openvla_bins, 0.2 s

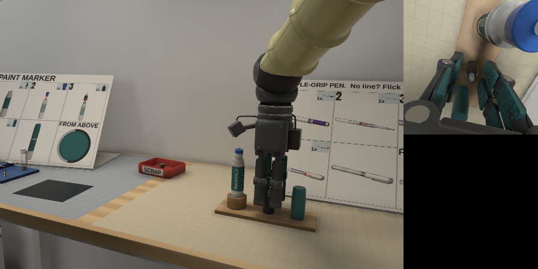R 132 115 621, -2 98 17, 38 -15 91, 34. Camera 269, 2 -98 -18

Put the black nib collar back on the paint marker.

128 133 129 128 128 128 77
